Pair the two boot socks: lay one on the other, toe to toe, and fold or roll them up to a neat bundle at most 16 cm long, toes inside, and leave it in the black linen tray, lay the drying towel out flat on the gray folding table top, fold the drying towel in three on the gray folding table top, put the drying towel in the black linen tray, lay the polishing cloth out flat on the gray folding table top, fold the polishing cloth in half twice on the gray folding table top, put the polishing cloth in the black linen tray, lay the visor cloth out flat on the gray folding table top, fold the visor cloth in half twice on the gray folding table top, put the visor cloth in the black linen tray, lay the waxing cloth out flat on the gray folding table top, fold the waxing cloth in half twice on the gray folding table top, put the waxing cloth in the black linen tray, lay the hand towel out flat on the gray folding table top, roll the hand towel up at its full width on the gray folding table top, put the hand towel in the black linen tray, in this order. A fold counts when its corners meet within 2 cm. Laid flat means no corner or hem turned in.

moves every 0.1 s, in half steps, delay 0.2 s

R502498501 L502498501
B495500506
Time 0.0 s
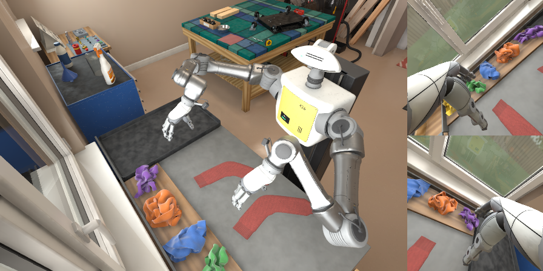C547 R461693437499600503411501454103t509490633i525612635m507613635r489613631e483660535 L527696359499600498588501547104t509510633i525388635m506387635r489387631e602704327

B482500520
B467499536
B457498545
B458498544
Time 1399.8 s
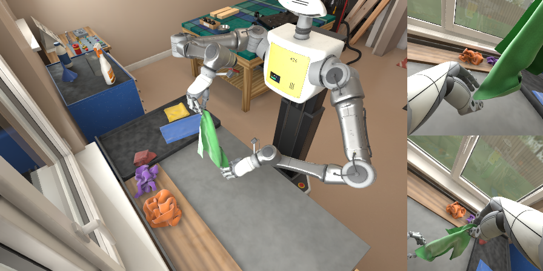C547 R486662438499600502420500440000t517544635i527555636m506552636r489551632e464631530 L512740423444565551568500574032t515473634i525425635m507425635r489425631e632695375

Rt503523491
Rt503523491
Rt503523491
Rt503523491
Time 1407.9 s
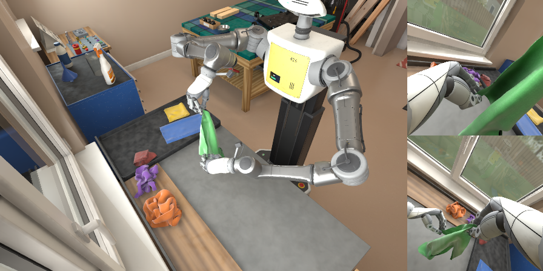C547 R486662438499600502420500440000t517544635i527555636m506552636r489551632e464631530 L489713417466551579592500540000t517460634i525443636m507444635r489444632e610669365

Rt503523491 Lt501494500
Rt503523491
Rt503523491 Lt501492498i499504499m500503499
Rt503523491 Lt502487496i498507497m499504498
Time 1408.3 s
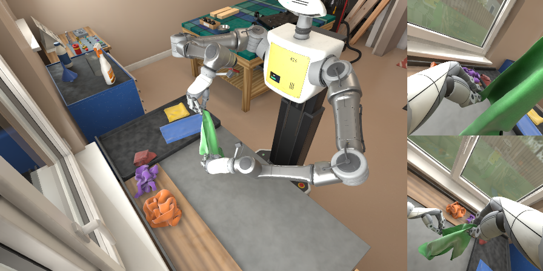C547 R486662438499600502420500440000t517544635i527555636m506552636r489551632e464631530 L489713417466551579592500540000t517460635i526446636m507447636r489449632e610669365

Rt503523491 Lt502485495i497509497m499505497
Rt503523491 Lt502486495
Rt503523491 Lt502486496
Rt503523491 Lt502486495
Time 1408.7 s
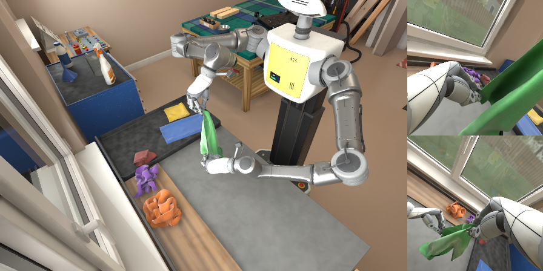C547 R486662438499600502420500440000t517544635i527555636m506552636r489551632e464631530 L489713417466551579592500540000t517458635i526446636m506448636r489449632e610669365

Rt503523491 Lt502486496
Rt503523491 Lt502486495
Rt503523491 Lt502486495
Rt503523491 Lt502486495
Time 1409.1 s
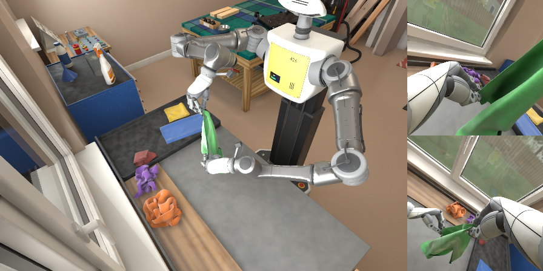C547 R486662438499600502420500440000t517544635i527555636m506552636r489551632e464631530 L489713417466551579592500540000t517458635i526446636m506449635r489449632e610669365

Rt503523491 Lt502483494i497511496m500505498
Rt503523491 Lt503477491i496514494m500506497
Rt503523491 Lt503476491
Rt503523491 Lt503476491
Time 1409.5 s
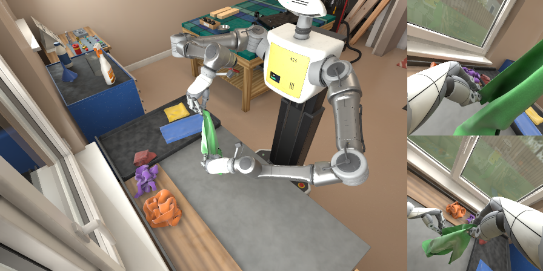C547 R486662438499600502420500440000t517544635i527555636m506552636r489551632e464631530 L489713417466551579592500540000t517458635i526446636m506449635r489449632e610669365

Rt503523491 Lt503476491
Rt503523491 Lt503477491
Rt503523491 Lt503477491
Rt503523491 Lt503477491
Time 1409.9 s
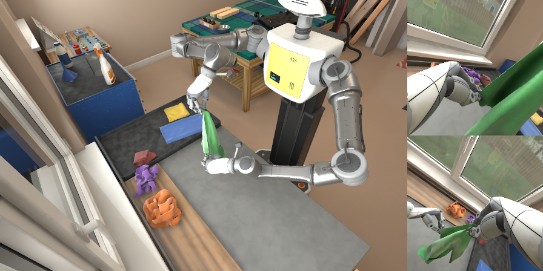C547 R486662438499600502420500440000t517544635i527555636m506552636r489551632e464631530 L489713417466551579592500540000t517458635i526448635m507449635r489449632e610669365

Rt503523491 Lt503477491
Rt503523491 Lt503477491
Rt503523491 Lt503477491
Rt503523491 Lt503477491
